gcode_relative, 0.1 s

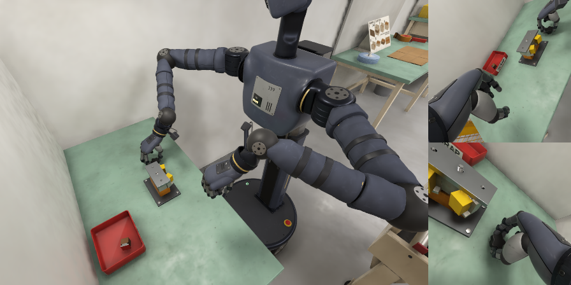R 529 -228 25, 0 0 -100, 100 -4 0, 25, tips 15 25 124, 24 64 126, 6 66 125, -10 40 62, -21 40 56. L 466 166 202, 0 0 -100, -84 54 0, 22, tips 15 -21 124, 16 -73 125, 7 -43 74, -10 -40 66, -22 -39 59. Base. Camera 688 466 737, -43 -60 -68, -81 59 -1

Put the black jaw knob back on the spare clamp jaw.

T1 G91 G1 X0.2 Y-0.4 Z12.9 A0.1 B-0.4 C1.3 S10.2
T1 M100 (ring) 0.1 -0.1 -2.5
T2 G91 G1 X0.0 Y0.0 Z0.0 A0.0 B0.0 C0.0 S22.2
